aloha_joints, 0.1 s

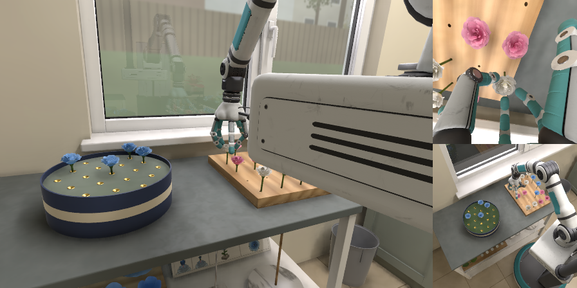R joints 18 54 84 2 40 -56, 647 -183 105, 3 1 -100, 80 60 3, 43, tips 0 -29 146, 112 -37 129, 17 23 147, -18 24 146, -113 -37 129. Torso joints 767. Base. Camera 8 370 347, 76 -59 -28, -61 -79 3
[0.311, 0.935, 1.473, 0.029, 0.706, -0.976, 0.27, 0.000, -0.029, 0.146, 0.112, -0.037, 0.129, 0.017, 0.023, 0.147, -0.018, 0.024, 0.146, -0.113, -0.037, 0.129, 0.767, 0.000, 0.000, 0.000]

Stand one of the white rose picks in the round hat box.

[0.311, 0.935, 1.473, 0.029, 0.706, -0.976, 0.16, 0.000, -0.025, 0.145, 0.110, -0.036, 0.132, 0.015, 0.021, 0.145, -0.016, 0.021, 0.145, -0.110, -0.036, 0.131, 0.767, 0.000, 0.000, 0.000]
